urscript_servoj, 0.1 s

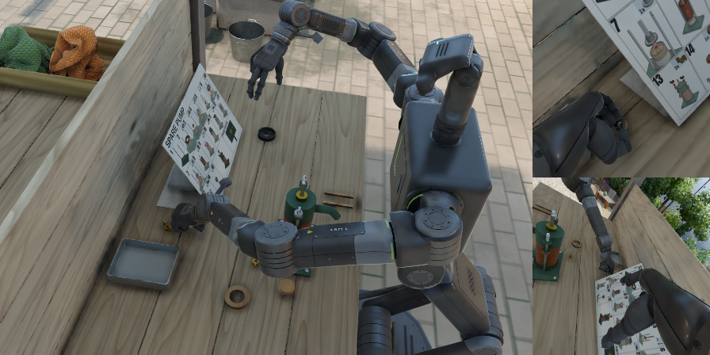R joints 87 71 -62 100 112 -76 -28, 450 -304 1105, 4 7 -100, 53 85 9, 96, tips 15 -12 123, 24 103 125, 7 106 125, -10 40 66, -21 39 60. L joints 80 10 -110 58 64 -32 55, 617 -12 779, -4 -14 -99, -96 29 0, 7, tips 18 -31 106, 18 -62 108, 6 -44 70, -10 -40 62, -21 -40 55. Torso joints 295. Base. Camera 318 943 2000, 6 -70 -71, -99 -15 6
servoj([1.5192, 1.2462, -1.0815, 1.7422, 1.9598, -1.3245, -0.4880]) # right
rq_move(0) # right
set_thumb([0.015, -0.012, 0.123]) # right
set_index([0.024, 0.103, 0.125]) # right
set_middle([0.007, 0.106, 0.125]) # right
set_ring([-0.010, 0.040, 0.066]) # right
set_little([-0.021, 0.039, 0.060]) # right
servoj([1.3918, 0.1734, -1.9118, 1.0198, 1.1185, -0.5585, 0.9594]) # left
rq_move(236) # left
set_thumb([0.018, -0.031, 0.106]) # left
set_index([0.018, -0.062, 0.108]) # left
set_middle([0.006, -0.044, 0.070]) # left
set_ring([-0.010, -0.040, 0.062]) # left
set_little([-0.021, -0.040, 0.055]) # left
set_torso([0.295])
set_base([0.000, 0.000, 0.0000])

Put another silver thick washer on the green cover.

set_index([0.023, 0.105, 0.124]) # right
set_middle([0.006, 0.106, 0.126]) # right
set_ring([-0.010, 0.041, 0.065]) # right
set_little([-0.021, 0.040, 0.059]) # right
servoj([1.4230, 0.2080, -1.8889, 1.0598, 1.2573, -0.5525, 0.7490]) # left
rq_move(255) # left
set_thumb([0.018, -0.033, 0.105]) # left
set_index([0.019, -0.056, 0.106]) # left
set_middle([0.006, -0.044, 0.067]) # left
set_ring([-0.010, -0.040, 0.059]) # left
set_little([-0.021, -0.040, 0.054]) # left
